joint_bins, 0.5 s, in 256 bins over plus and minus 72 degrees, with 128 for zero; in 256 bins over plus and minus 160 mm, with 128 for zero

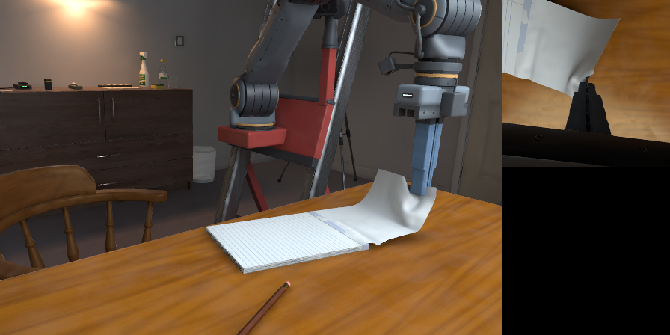R joints -73 41 70 0 69 169, 303 681 74, 0 0 -100, -100 10 0, 2. Torso joints 448. Camera 950 1007 264, -63 -74 -24, -77 64 3

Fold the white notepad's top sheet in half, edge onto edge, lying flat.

126 130 129 127 125 130 83 128
